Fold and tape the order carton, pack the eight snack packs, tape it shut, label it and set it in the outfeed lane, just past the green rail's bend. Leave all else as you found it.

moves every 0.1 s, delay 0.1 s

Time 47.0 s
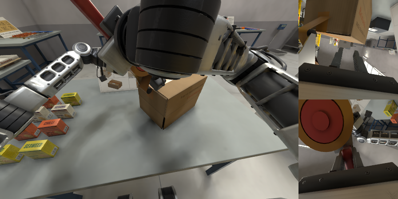C542 R480511324449519584435555448022e565527313 L489549359593534515484500599030e410549287 E492542

R546474534494500509500
R550483538494500509500
R551488539494500509500 L500500500
R551490539494501509500
R551491539493502509500
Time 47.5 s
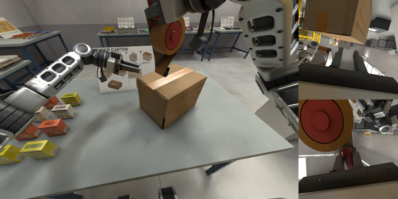C542 R505498343445521581426534441022e589533306 L489549360593534515484500599030e410550287 E492542

R550491539489505512500
R549492539484510516500 L503500499497500501508
R548495538478516521500 L521501494482498506500
R549497537473520525500 L540501489466496511507
R550502534472522527500 L545502486461492516500
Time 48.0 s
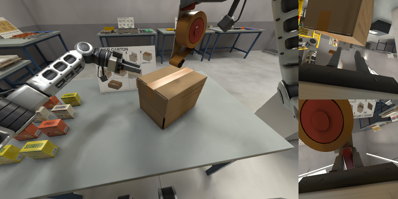C542 R532495365450528582414496449022e599536299 L492550359591539512483510598038e413547289 E492542

R550507531473524526500 L539504486462488520508
R549513526473526526500 L532505486465483523500
R549519522474527526500e500492501 L526506488468479525507
R549526518475528526500e503496498 L520507489473475526500e537465505
R548531514476529525500e503500498 L514507491477472527507
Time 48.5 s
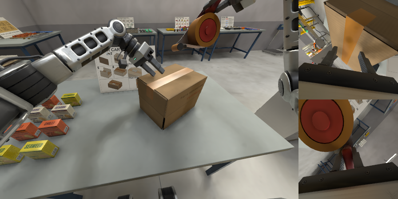C542 R559500381468551580422438507022e598531301 L512552351569572495447556563060e433529298 E492542

R546536509477530524500e503501499 L508505494482469526500
R545541506477531524500e505505496 L504505496487466526507
R543547502478532523500 L500503499492464525500
R541552497479533521500 L497501500497462524506
R537555493481532520500 L494498501502461522500
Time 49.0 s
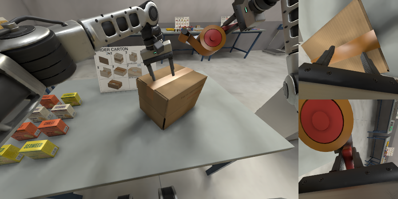C542 R585522386482572567477431569022e600534299 L516554349529596498404529501074e453514297 E492542

R534556489482532518500 L492496502505462520504
R532557486483531517500 L492498502506467516500
R529558485484531516500 L494503502506474512500
R527558483485531514500 L496513501504486506500e507500499
R525558481485530513500 L497520499502496502500
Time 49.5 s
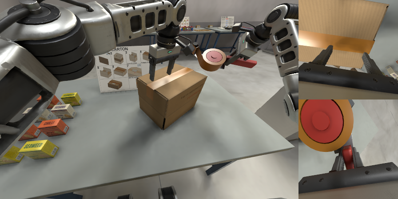C542 R604553380491587548544460580022e605545293 L513554350492599513419500442084e466509292 E492542

R524557478486530512500 L487515491501502500500
R522557477487531511500e508517485 L477505482500505500500
R520557476488530509500e507517485 L471505476499507500500
R518556478489527508500e504516488 L470505476499507500500
R512552485493517506500 L470506475498507501500
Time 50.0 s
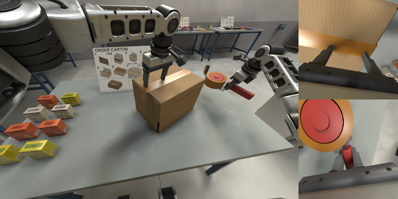C542 R616586368494596527588492546022e608555286 L505559344491598516418501443084e450505294 E492542

R504544494497507503500 L470506476498507501500
R500530499500502501500 L469506476498507501500
R499517501 L469506475498507501500e463496491
R500507501 L469506475499507501500e465496489
R500502500500500500528 L469506476499507501500e466498488
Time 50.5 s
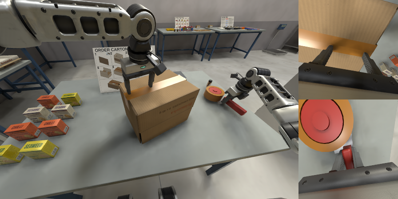C542 R620608364494598521595500531022e607562283 L490558331493598517411502454084e428501291 E492542

L469506475498507502500
L471506477498507502500
L482506485
L492506494
hold
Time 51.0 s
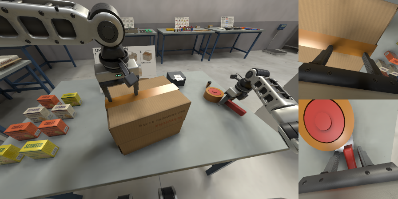C542 R620608364494598521595500531050e607562283 L476558321494598518407501464084e413500285 E492542

hold
R499477501 L496489497499496497503
R495457500500498501507 L493475493498490493510
R477459499499488506500 L483478488500481483500
R456477497498477512508 L471493484500474475508
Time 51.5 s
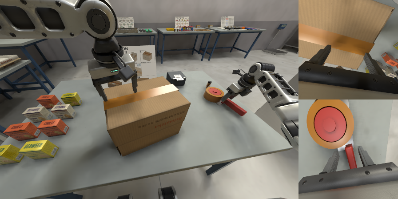C542 R619599364493597521595500532057e608559283 L475553319498599516410505457094e409499282 E492542

R440490495498469516500 L464502484499471472500e436525450
R434496492500466519509 L465503484499470471507e443529442
R432497488501465522500 L469506484498471471500e452534438
R432495484503465524510e490507506 L473511486496473469500
R434493481505466527500e497502502 L482519491492477467500
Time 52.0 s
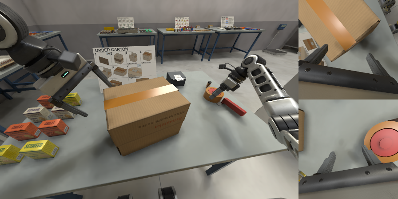C542 R588592361456590505559525577074e602561289 L458553310538589525457540419109e379513255 E492542

R438491479506467529510e496502502 L491527494489482466500
R441490478508470531500e492507503 L498534497487485464500
R445489478509473532511e487512503 L501536499487487463500
R454489480509478532500e485515502 L500533500488488467500
R462490484509483531500e487513501 L499530500489489470500
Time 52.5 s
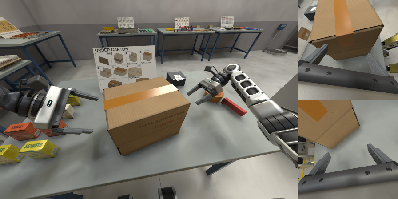C542 R555587349420556477490525596105e598564290 L453568307578556529513530406109e371530232 E492542

R469492486507488525505e489512500 L502524501491491475500
R476494489504493516500 L506515504495494484500e502516505
R480497491502497509500 L510509505497497490500e503521506
R482497493502498506500 L511508504497498492500e503524502
R481498492502498506500 L511508504497498492500e504525501
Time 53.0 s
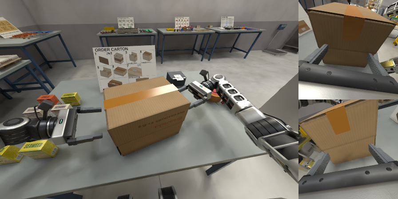C542 R539582342410526465465505594110e592571290 L455579308590527535534507406109e371539231 E492542

R484499493502498505500 L508507504497497494500e504521500
R492499497501499503500 L504503502499498497500
L501500500500500499500
hold
R500500500
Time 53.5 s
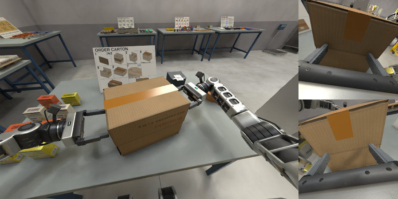C542 R533582340409520463462500593110e590574288 L459582310591520537538501407109e373547232 E492542

R498500499 L502501500
R492500497 L506500501
R488501495 L509500503
R489501495 L510500504
R492500497 L508500503500499500500e502507502
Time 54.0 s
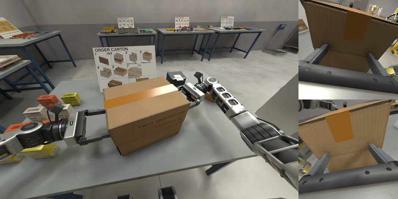C542 R530582339409520463462500593110e590575288 L461582311591520537537500407109e373548233 E492542

L506500501
R493498497 L505498501
R494493497 L505493501
R494487498502499502500 L506486502503500500500
R492483501509499504500 L505482504509500503500e500501499
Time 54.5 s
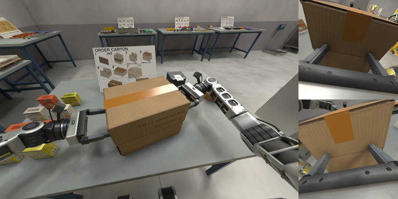C542 R529581338409520463463500593110e590575287 L461581311591520537538500407109e373549233 E492542

R491482504517499508500 L503481507518500507500e501505497
R489482506526499512500 L502480509527500509500e502510495
R488483508532498516500 L502482510534500511500e505518494
R488487509536497519500 L502486511539501512500e509529493
R487493508539496521500 L501491511542503513500e513535495
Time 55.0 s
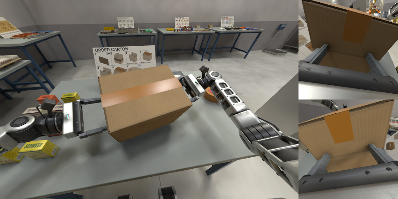C542 R527571342406517469465460585110e588575289 L460571314588517544535540415109e374552230 E492542

R487501507540494522500 L501500510544504513500
R488508506541493522500 L502508508544506514500
R489514504541492521500 L503514506544507515500
R490513502542490520500e481491515 L504514504544508516500
R491506500543490519500e486486517 L505506501543509518500
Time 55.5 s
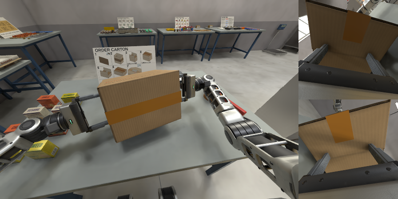C542 R525573347406502466488405528110e578576293 L458573319589502545512595471109e384572227 E492542

R493498498543490518500e492484515 L506498499542509520500
R494493495543490516500e498484511 L506494496542508521500e505505510
R496493493544491515500e506487506 L507494494541507522500e501500508
R497497491544492515500e510494500 L508497492540506524500
R498504489544494514500e513503494 L509504491539505524500
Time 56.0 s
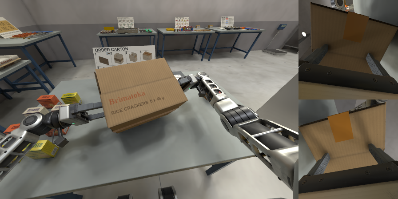C542 R525572346412505452521415451110e576567301 L458572317594505533479585549109e389579230 E492542

R498510488542495513500e517507487 L509511490538503523500
R498516488539497513500e516512485 L510517489536501521500
R497522488534498512500e512517482 L509522490531500518500
R497525489527499511500 L509523492526500514500
R496524492520499508500 L508522495519500510500
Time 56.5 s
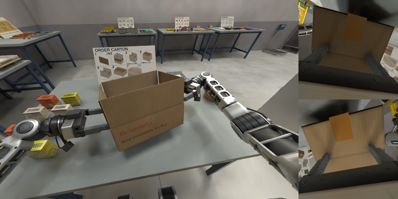C542 R527578342412519455540477411110e584571295 L460579312591519537460523589109e390581223 E492542

R495521494513499505500 L507520497513500506500
R494515495506499503500 L506515499506500503500
R494510496 L506509500
R494505497 L506504501
hold
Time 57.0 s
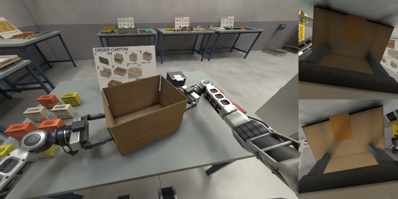C542 R527587340411520459542500409110e585575291 L461588310589520541458500591109e394584218 E492542

hold
hold
E514500
E541500
E572500
E589500
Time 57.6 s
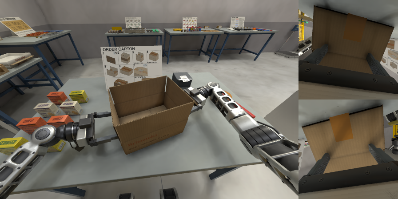C542 R538588337408520468533500406110e590575283 L469588313592520532467500594109e394584228 E497542

E585500
E560500
hold
hold
hold
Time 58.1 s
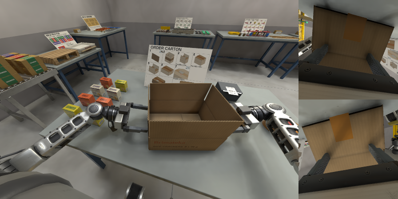C542 R572588317402520501499500400110e603575248 L500588319598520499501500600109e400584265 E518542

hold
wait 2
R504495500500500500500 L497491499500500502500
R515490499498500500500 L490480500500500505500
R520487498489503500500 L487467503501500511500
R516486497478505500500 L489460508500499516500
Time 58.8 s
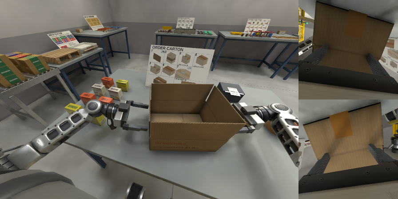C542 R575586317402520502498500400110e604574248 L499585319597522498502500600109e397581267 E518542

R510486495471506500500 L491467523495496517500
R507487495467507500500 L491480540489492515500
R505488495465508500500e511492491 L491495555485487513500
R505487495465508500500 L491506562483484513497
R505486494465508500500 L490513564484482514500
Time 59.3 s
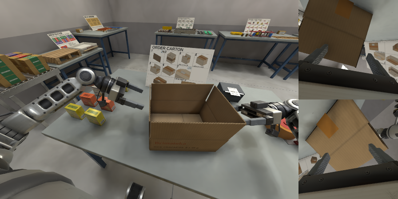C542 R581578314402521503486448416110e609570246 L493571335586550503489513599109e395566287 E518542

R505486494465508500500 L487516564485481516496
R505487494465508500500 L483519563487479517500
R505487495465508500500 L478520562490477518500
R505487494465508500500 L471519560492475519500
R505488494467507500500 L465515558495473519500
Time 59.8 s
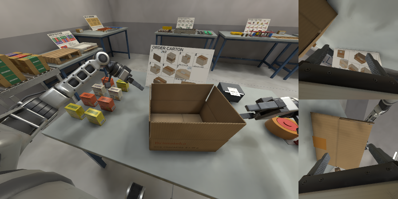C542 R584571311403524503477408469110e614565242 L485579370565575514449529581104e410561305 E518542

R503492497479504501500 L459509555498472518500
R501497499 L454504551500472518496
L449495546502471517500
L449489538504473514500
L467491522504483509500
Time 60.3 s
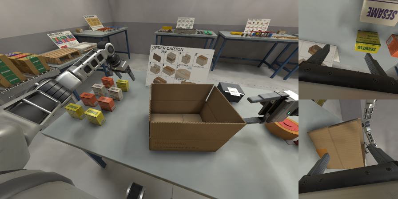C542 R585568310403524502476403501110e616563241 L462582398523591534409508541100e421550315 E518542

L489498508
hold
L500501500
L500504500
L500524500
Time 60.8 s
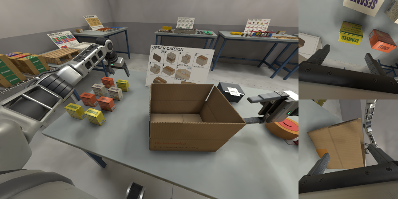C542 R585568310403524502476403500110e616563241 L453580404511591539404500527100e423547317 E518542

L501543500500499500490
L500544499
L500531499
L501515500
L501505500
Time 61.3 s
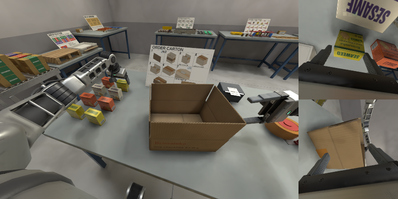C542 R585568310403524502476403500110e616563241 L453597404510591540403500526090e423554315 E518542

hold
L499500500500500500478
hold
hold
hold
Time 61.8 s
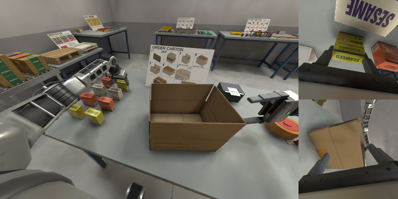C542 R585568310403524502476403500110e616563241 L453598404510591539404500526074e423555315 E518542

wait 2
L501471500500500500490e496486503
L501444499
L502432495
L505438489499499500500
L512447475499497500500
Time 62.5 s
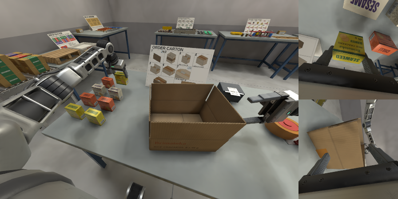C542 R585567310403524502476403500110e616563241 L454579403510591540404500526074e422547317 E518542

L520457460498496500500
L524469450498495500500
L527476445498494500500
L527480443498494500500e492491498
L528481443497494500500e491479499
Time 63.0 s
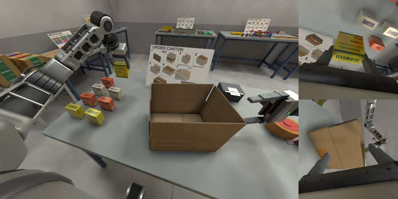C542 R585567310403524502476403500110e616563241 L464557381507592539402500518074e417543316 E518542

L528481443497494500500e495471501
L528481443497494500500e498466502
Re500500501 L529481444497494500500e505462503
L533482446497495500500e515460505
L544486456498496500500e527457507
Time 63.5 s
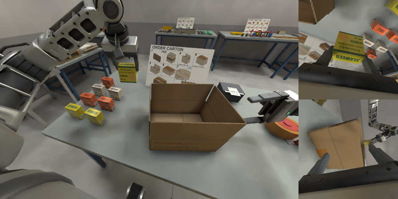C542 R585567310403524502476403500110e616563241 L479546351502593536400500507074e416528316 E518542

L555490468498497500500e539454507
L562495483e549455504
L566498494e556468503
L567500498e561483502
Re503497498 L568501499e564491500
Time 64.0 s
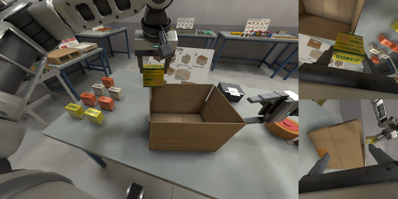C542 R585568310403524502476403500110e615563241 L508541336500594534400499502074e438506319 E518542

L568501499
L567504499
L559520499
L548537499
L529553500
